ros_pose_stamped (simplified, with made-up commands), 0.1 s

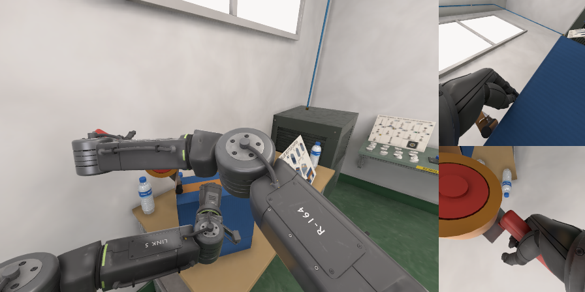R 709 13 483, 85 -47 24, 45 40 -80, 0, tips 9 16 104, 18 29 81, 4 24 68, -7 21 69, -17 27 73. L 578 -200 304, 79 -16 -59, -48 42 -77, 0, tips 11 -44 101, 18 -44 106, 3 -43 106, -11 -38 102, -23 -40 92. Base. Head -23 24. Camera 136 -36 684, 84 -36 -40, -39 -92 0
right_pose: {position: {x: 0.7091, y: 0.0130, z: 0.4830}, orientation: {x: -0.139, y: 0.602, z: -0.528, w: 0.583}}
right_gripper: {position: 0.0000}
right_thumb: {thumb_x: 0.0095, thumb_y: 0.0161, thumb_z: 0.1043}
right_index: {index_x: 0.0179, index_y: 0.0289, index_z: 0.0806}
right_middle: {middle_x: 0.0038, middle_y: 0.0242, middle_z: 0.0678}
right_ring: {ring_x: -0.0073, ring_y: 0.0213, ring_z: 0.0689}
right_little: {little_x: -0.0170, little_y: 0.0275, little_z: 0.0731}
left_pose: {position: {x: 0.5779, y: -0.1995, z: 0.3035}, orientation: {x: -0.446, y: 0.772, z: -0.300, w: 0.340}}
left_gripper: {position: 0.0000}
left_thumb: {thumb_x: 0.0112, thumb_y: -0.0436, thumb_z: 0.1009}
left_index: {index_x: 0.0177, index_y: -0.0445, index_z: 0.1061}
left_middle: {middle_x: 0.0028, middle_y: -0.0428, middle_z: 0.1055}
left_ring: {ring_x: -0.0105, ring_y: -0.0384, ring_z: 0.1020}
left_little: {little_x: -0.0230, little_y: -0.0400, little_z: 0.0920}
base: {forward: 0.0000, left: 0.0000, turn_left: 0.000}
head: {pan: -0.405, tilt: 0.414}

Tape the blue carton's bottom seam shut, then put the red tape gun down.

right_pose: {position: {x: 0.7132, y: 0.0335, z: 0.4769}, orientation: {x: -0.151, y: 0.594, z: -0.538, w: 0.579}}
right_gripper: {position: 0.0006}
right_thumb: {thumb_x: 0.0098, thumb_y: 0.0206, thumb_z: 0.1042}
right_index: {index_x: 0.0180, index_y: 0.0270, index_z: 0.0790}
right_middle: {middle_x: 0.0037, middle_y: 0.0250, middle_z: 0.0655}
right_ring: {ring_x: -0.0071, ring_y: 0.0197, ring_z: 0.0657}
right_little: {little_x: -0.0129, little_y: 0.0240, little_z: 0.0668}
left_pose: {position: {x: 0.5808, y: -0.1990, z: 0.2965}, orientation: {x: -0.447, y: 0.774, z: -0.295, w: 0.339}}
left_thumb: {thumb_x: 0.0132, thumb_y: -0.0413, thumb_z: 0.1020}
left_index: {index_x: 0.0168, index_y: -0.0367, index_z: 0.1032}
left_middle: {middle_x: 0.0037, middle_y: -0.0387, middle_z: 0.1036}
left_little: {little_x: -0.0231, little_y: -0.0399, little_z: 0.0920}
